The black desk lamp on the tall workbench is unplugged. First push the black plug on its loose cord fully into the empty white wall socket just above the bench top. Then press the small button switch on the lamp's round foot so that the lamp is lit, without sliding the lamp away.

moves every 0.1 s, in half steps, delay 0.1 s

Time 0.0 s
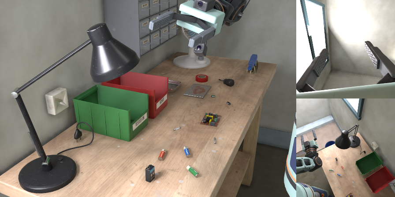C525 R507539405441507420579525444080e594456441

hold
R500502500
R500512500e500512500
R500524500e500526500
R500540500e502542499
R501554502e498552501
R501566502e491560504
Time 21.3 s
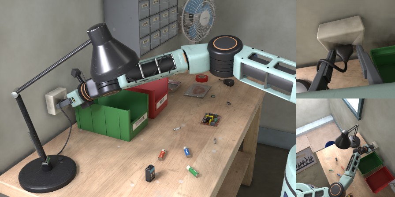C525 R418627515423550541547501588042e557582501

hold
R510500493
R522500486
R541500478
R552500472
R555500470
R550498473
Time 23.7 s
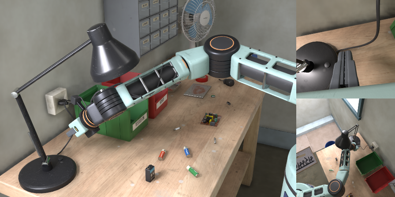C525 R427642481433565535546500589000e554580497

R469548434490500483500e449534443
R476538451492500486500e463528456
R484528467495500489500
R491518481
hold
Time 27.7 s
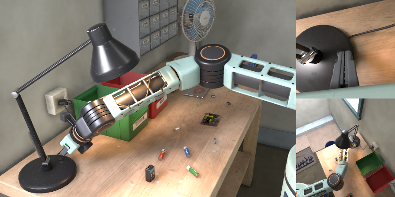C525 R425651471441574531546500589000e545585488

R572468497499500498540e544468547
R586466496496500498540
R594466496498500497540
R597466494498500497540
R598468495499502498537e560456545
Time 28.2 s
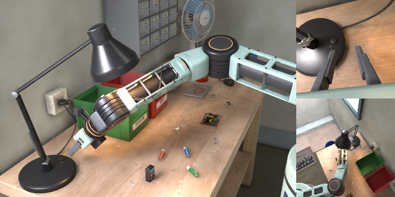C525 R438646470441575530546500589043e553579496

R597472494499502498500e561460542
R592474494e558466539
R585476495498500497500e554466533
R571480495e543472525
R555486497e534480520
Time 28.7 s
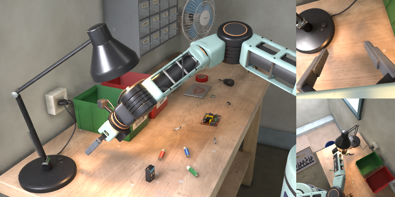C525 R456641469442576530547501588080e565571504

R534492500
hold
hold
hold
hold
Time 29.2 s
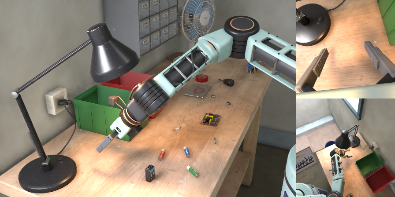C525 R463639469443576530547501588080e570568507

hold
hold
R502500499
hold
hold
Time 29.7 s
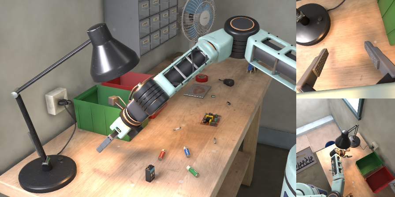C525 R463639469443577530547501588080e570568507

hold
hold
hold
hold
hold
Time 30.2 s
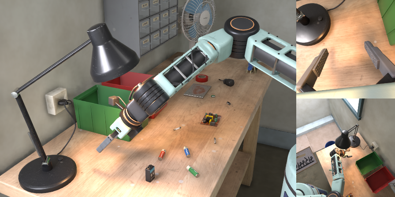C525 R463639469443577530547501588080e570568507

done
